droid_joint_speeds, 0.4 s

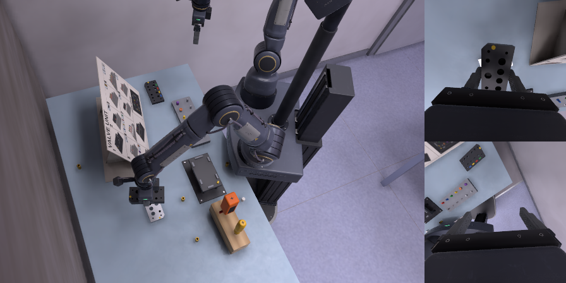R joints 5 -1 10 106 -20 77 10, 359 -265 321, 0 0 -100, 0 -100 0, 110. L joints -9 36 -43 94 8 48 -22, 460 388 135, 1 0 -100, 15 -99 0, 58. Torso joints 594. Base. Camera 339 835 1349, -7 -50 -86, -99 -8 12

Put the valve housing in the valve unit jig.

[0.00, 0.00, 0.00, 0.01, 0.00, -0.01, 0.00, 0.00, -0.35, -0.07, -0.32, 0.35, 0.14, -0.14, 0.61, 0.63, 0.002, 0.000, 0.000, 0.000]
